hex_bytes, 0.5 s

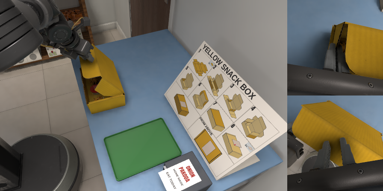R -222 515 622, 19 90 39, 90 1 -44, 22. L -252 585 729, 69 69 22, 30 1 -95, 2. Base. Camera 1528, 0 77 64, 100 0 0

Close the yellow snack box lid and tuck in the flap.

7F97FA8127F48257FBCD67EE8076D482980A7DCCD6800800800
